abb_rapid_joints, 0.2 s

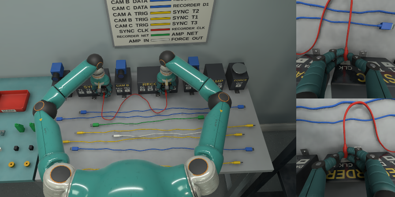R joints 105 51 -59 76 83 -99 -43, 615 -165 832, 0 0 -100, 0 100 0, 6, tips 0 -12 146, 12 11 146, -12 11 146. L joints 105 49 -59 74 83 -100 -43, 615 154 832, -2 0 -100, 1 100 0, 6, tips 0 12 145, 12 -11 146, -12 -11 146. Torso joints 348. Base. Camera -200 -72 1913, 58 0 -81, -4 -100 -3
T_ROB_R: MoveAbsJ [104.9,50.9,-58.7,75.7,83.3,-98.6,-43.0], vmax, fine, tool0;
T_ROB_R: g_MoveTo 5.7;
T_ROB_R: Set_thumb [0.0,-12.0,145.5];
T_ROB_R: Set_index [11.5,11.0,146.2];
T_ROB_R: Set_middle [-11.5,10.6,146.1];
T_ROB_L: MoveAbsJ [105.5,48.8,-58.5,73.9,83.1,-99.6,-43.3], vmax, fine, tool0;
T_ROB_L: g_MoveTo 5.7;
T_ROB_L: Set_thumb [0.0,11.9,145.2];
T_ROB_L: Set_index [11.5,-11.0,146.3];
T_ROB_L: Set_middle [-11.5,-10.9,146.3];
Set_torso [347.8];
Set_base [0.0,0.0,0.0];

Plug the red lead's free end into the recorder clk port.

T_ROB_R: MoveAbsJ [105.0,50.7,-58.7,75.1,83.2,-98.5,-43.3], vmax, fine, tool0;
T_ROB_R: g_MoveTo 0.0;
T_ROB_R: Set_thumb [0.0,0.2,139.7];
T_ROB_R: Set_index [11.5,1.1,142.2];
T_ROB_R: Set_middle [-11.5,1.4,142.2];
T_ROB_L: MoveAbsJ [105.6,48.5,-58.6,73.2,82.9,-99.5,-43.6], vmax, fine, tool0;
T_ROB_L: g_MoveTo 0.0;
T_ROB_L: Set_thumb [0.0,-0.3,139.1];
T_ROB_L: Set_index [11.5,-1.1,142.4];
T_ROB_L: Set_middle [-11.5,-1.1,142.3];
Set_base [0.0,0.2,0.0];
